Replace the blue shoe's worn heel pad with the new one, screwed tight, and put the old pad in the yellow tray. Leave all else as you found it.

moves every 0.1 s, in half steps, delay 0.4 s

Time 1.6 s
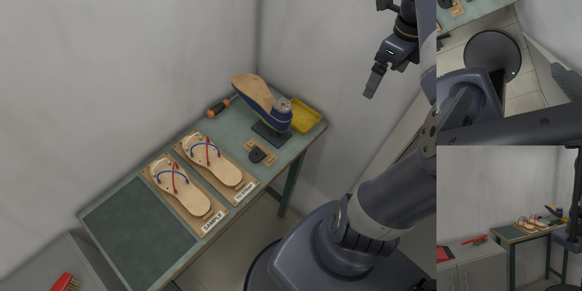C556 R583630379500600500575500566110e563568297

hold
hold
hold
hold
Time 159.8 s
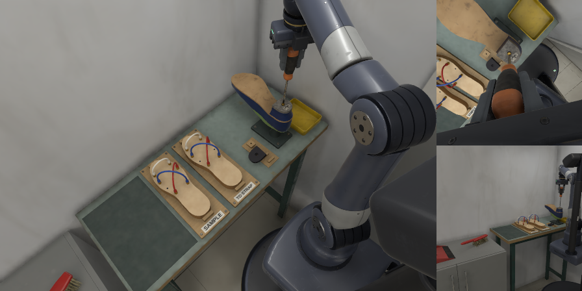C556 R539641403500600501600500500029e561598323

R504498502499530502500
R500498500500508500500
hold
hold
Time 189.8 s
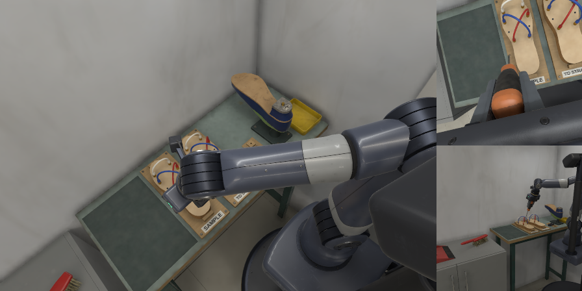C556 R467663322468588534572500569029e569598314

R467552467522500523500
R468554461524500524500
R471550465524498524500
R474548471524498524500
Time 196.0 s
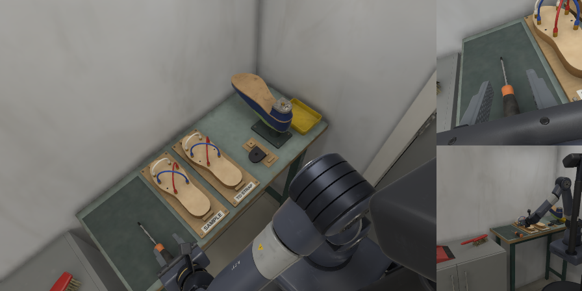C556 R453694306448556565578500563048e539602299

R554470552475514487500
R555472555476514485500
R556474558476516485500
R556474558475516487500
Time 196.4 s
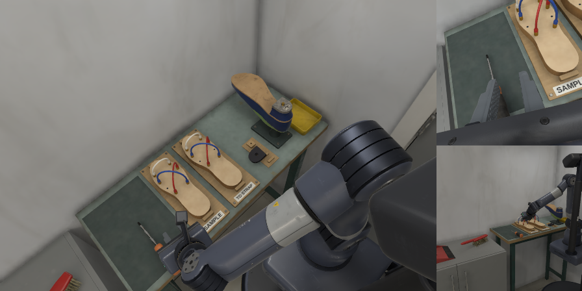C556 R461687314460573555582502557024e553599309

R556470558475514487500
R555468560476514485500
R556470558478514486500
R557472556477516488500
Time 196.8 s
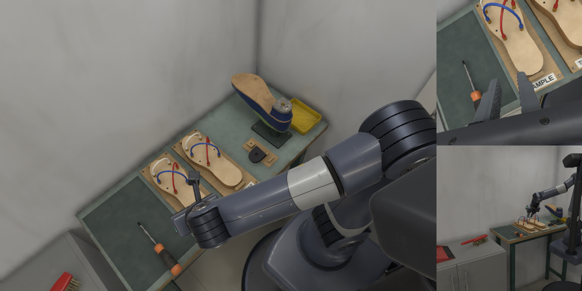C556 R473681326474586544588503547024e567598314

R558474554479516489500
R555480560482518491500
R553488563486520493500
R557492565489522495500
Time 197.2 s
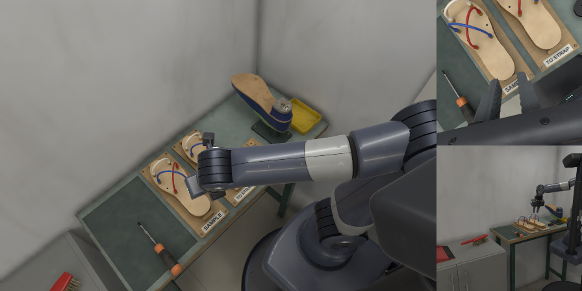C556 R483675337485594530592502539024e574598312

R557496565492522498500
R555498564492522498500
R551498562492524498500
R549498561492524498500
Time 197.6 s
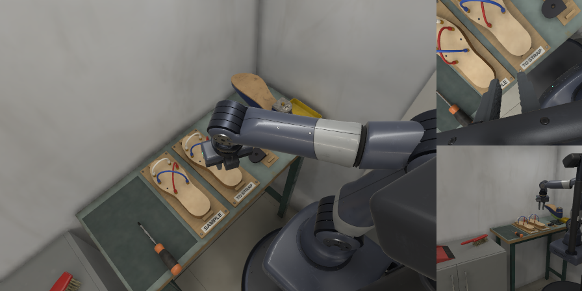C556 R496671351495598516597501524024e576599307

R551498562492522498500
R552498565492522498500
R552498565492522498500
R555498569495522497500
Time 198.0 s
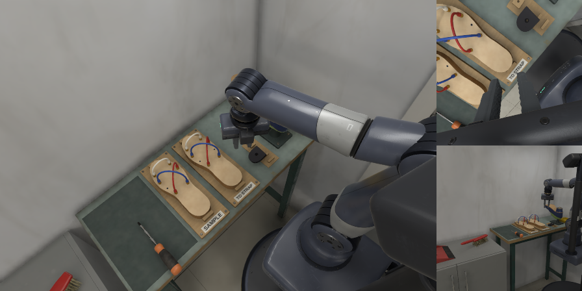C556 R507670363497599511600502509024e574599305

R556502569495522497500
R554506566495518497500
R551510562496514498500
R552514561500512500500
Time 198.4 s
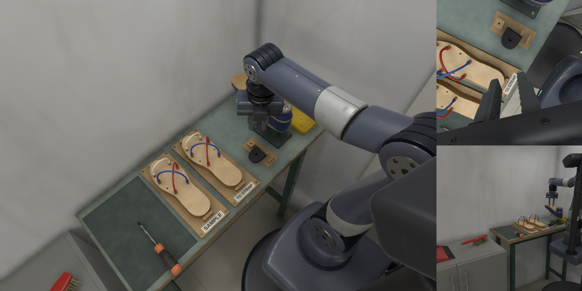C556 R519669379499600503600502490024e566598309

R551516558501510498500
R541512548501508498500
R529510535501506498500
R518504518
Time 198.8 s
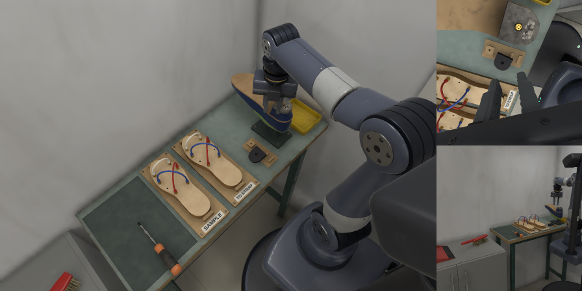C556 R531671393499600499597500477024e562598317

hold
R500500500
hold
hold
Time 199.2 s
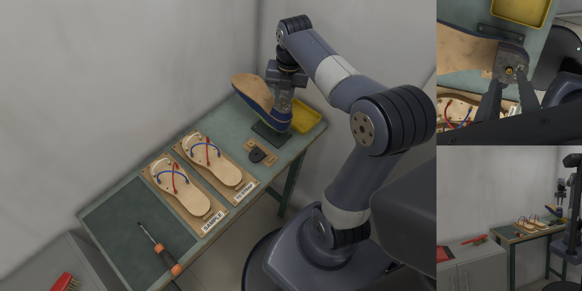C556 R538673402500600500596500472024e561598323

hold
hold
R499500497
hold
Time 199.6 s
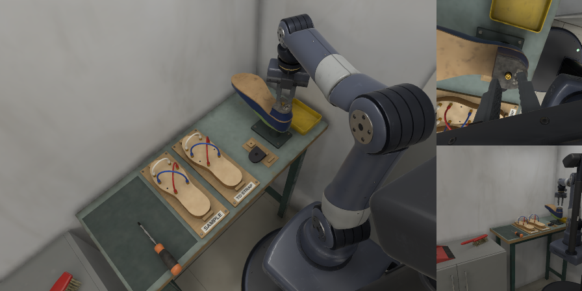C556 R539673403500600500596500472024e561598323

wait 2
R502500501500500500494
R502502501
R499506502
R499508502
R500510500
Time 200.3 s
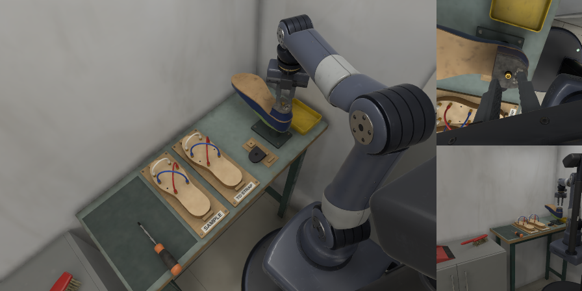C556 R539673403500600500596500472023e561598323

R503508499
R503508499
R502508501
R500510500
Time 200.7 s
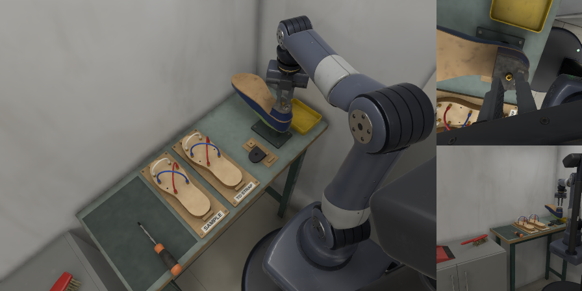C556 R539675403500600500596500472018e561598324

R500510500
R500508500
R500506500
hold
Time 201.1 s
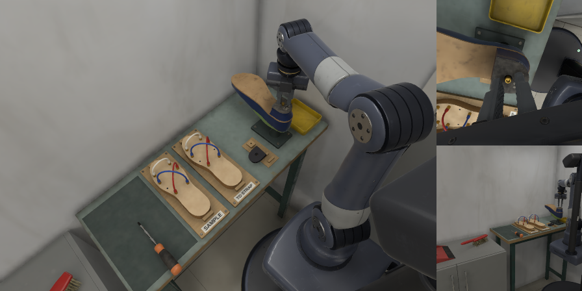C556 R539677403500600500596500472018e561599324

R500500500
hold
hold
R500500500500500500496
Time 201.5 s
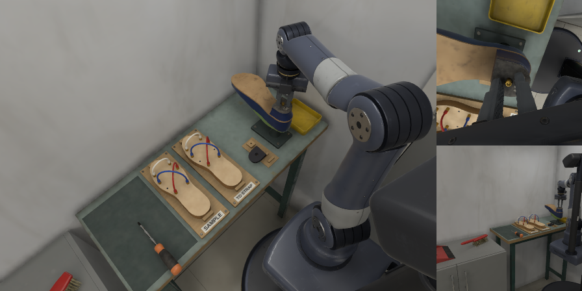C556 R539679403500600500596500472018e561599324

hold
R500500500500500500496
hold
R500498500500500500497
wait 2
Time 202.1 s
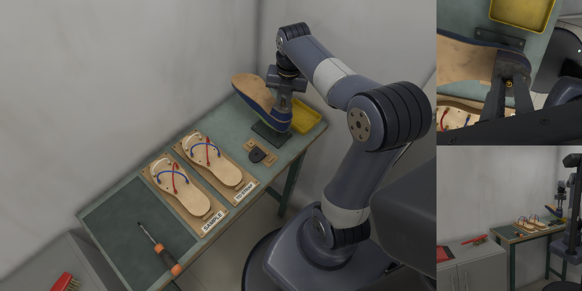C556 R539679403500600500596500472014e561599325

hold
hold
hold
hold
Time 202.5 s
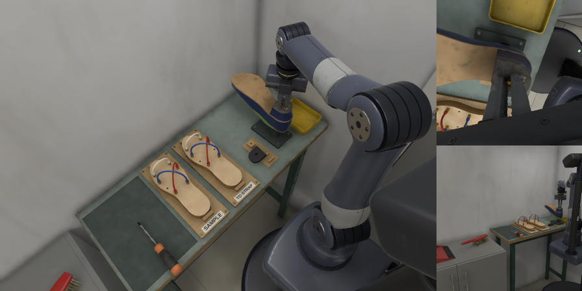C556 R539679403501600500596499472008e560599325

hold
R501500498500492500500
R501500498500474500500
R500500500500462500500
R500500500499460502500
R500500500499460502500
R500498500500460500500
R500498500500460500500
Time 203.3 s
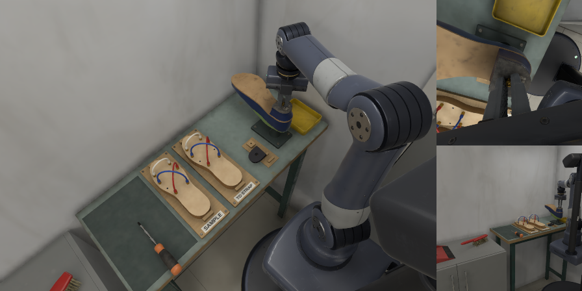C556 R539679403501600500599499489008e561599324

R501500498500460500500
R501500498502460501500
R500500500502460501500
R500500500500460500500
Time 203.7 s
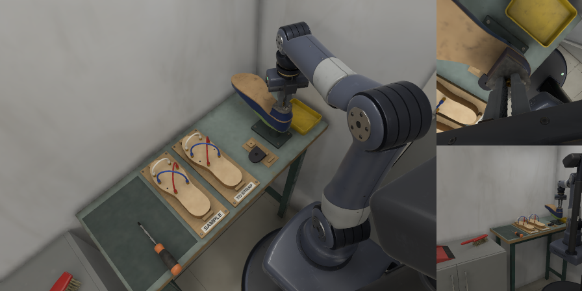C556 R539679403500600500598500519008e561599325

R500500500500460500500
R502498501500460500500
R503498499500464500500
R501500498500478500500
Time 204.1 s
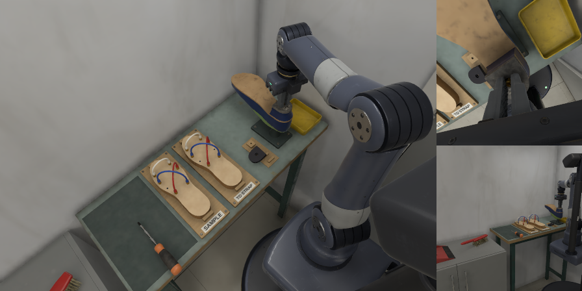C556 R539679403500600500588500548008e561599324

hold
hold
R500498500500492500500
R502498501500456500500
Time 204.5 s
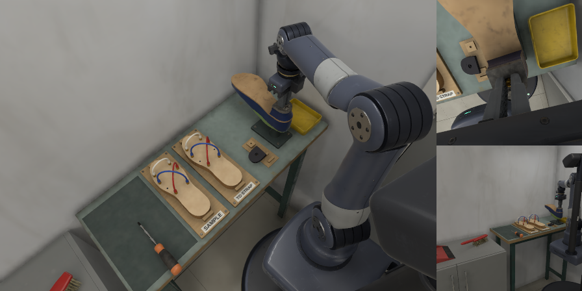C556 R539679403500600500573500569008e561599324

R502500501500416500500
R503500499500398500500
R503500499500396500500
R503500499501394498500
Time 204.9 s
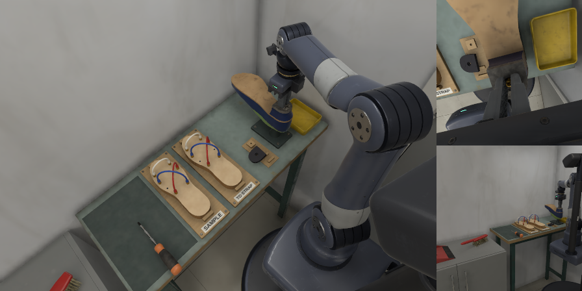C556 R539678403500600500568500574008e561599324

R500498500501396498500
R500498500500394500500
R502500501500396500500
R502500501500394500500
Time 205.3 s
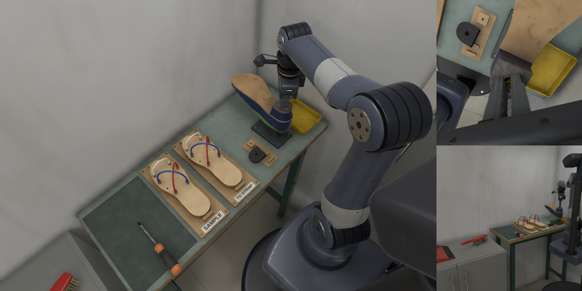C556 R539679403500600500489500599008e561599324

R500500500500394500500
R500500500500418500500
R500498500500460500500
hold
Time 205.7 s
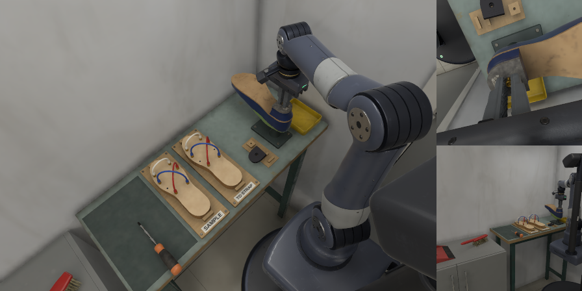C556 R539679403500600500421500561008e561599325

hold
hold
R500496500500500500500
hold
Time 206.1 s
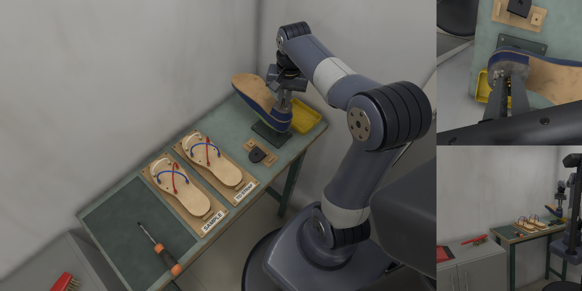C556 R539678403500600499404500528008e561599325

hold
R501498498
hold
hold
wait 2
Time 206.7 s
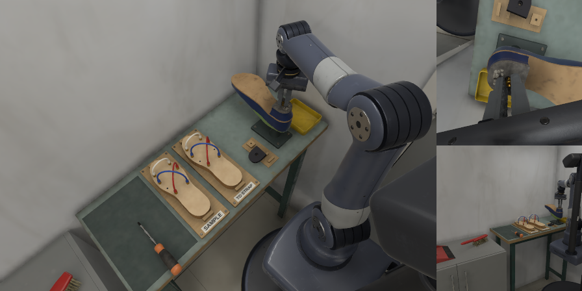C556 R538678403500600499404500528008e561599324

R500498500
hold
R502498501
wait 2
R500498500
hold
R500498500
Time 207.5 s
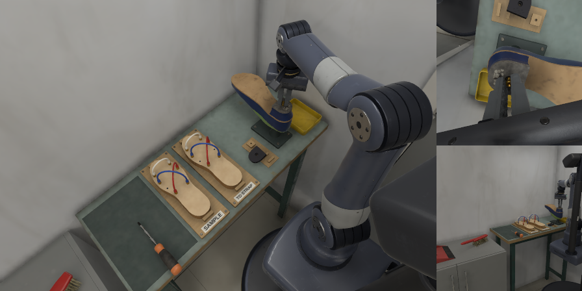C556 R539677403500600499404500528008e561599324

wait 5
R502496501
R502492501
R500488500
R501484498
R503482499
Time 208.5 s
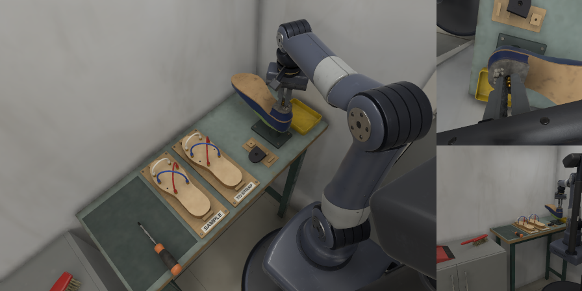C556 R539677403500600499404500528008e561599324

R502484501
R502488501
R500490500
hold
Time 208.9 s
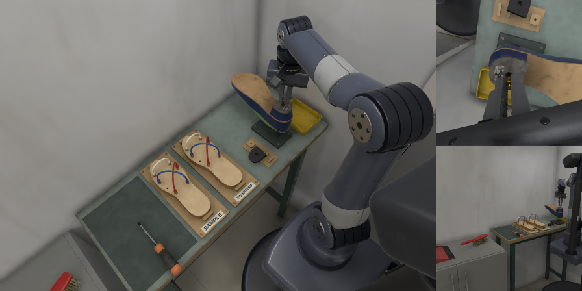C556 R539674403500600500404500528008e561598324

hold
hold
R499498497500508500500
R496498494500516500500
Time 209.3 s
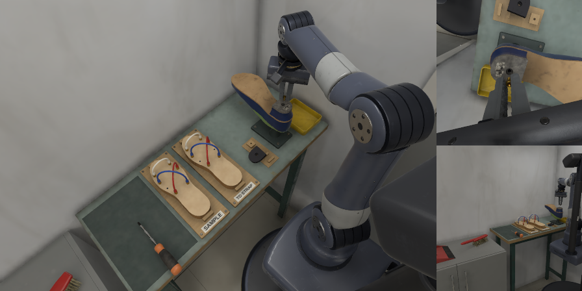C556 R539672403500600500404500528008e561598323

R495498493500526500500
R493498492500534500500
R492498489500536500500
R490496488500536500500
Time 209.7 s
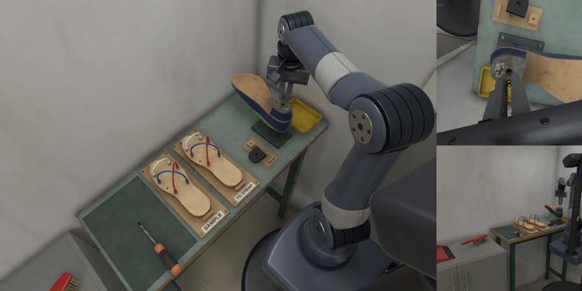C556 R538671403500600500406500534008e561598323

R488496489500538500500
R488498489500538500500
R491498491500536500500
R491498491500536500500
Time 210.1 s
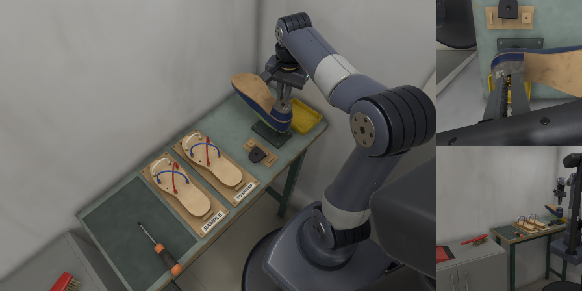C556 R537671401500600500418500557008e561598321

R489498490500536500500
R488498489500536500500
R489498490499536502500
R489498490499538502500
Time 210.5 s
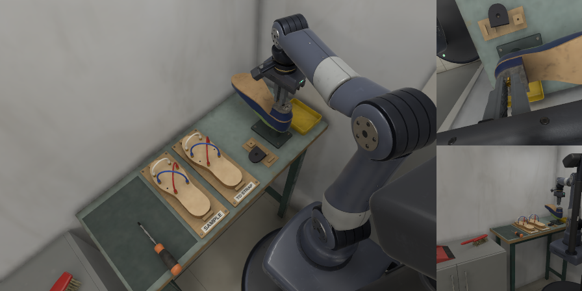C556 R534671399500600500438500578008e561598320

R490498488498536499500
R490500488498536499500
R491502491500536500500
R492500489500538500500
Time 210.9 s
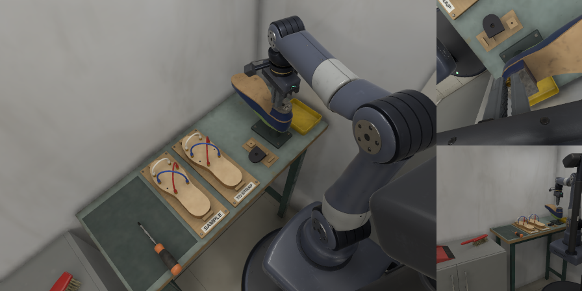C556 R532670396499600500462500592008e562598319

R492500489500536500500
R492500489500536500500
R492502489500536500500
R490504488500536500500
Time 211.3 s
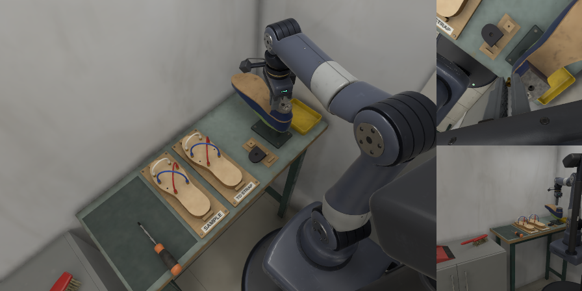C556 R530670394500600500486500599008e562598318

R488504489500536500500
R489502490500536500500
R489502490500538500500
R488502489500536500500
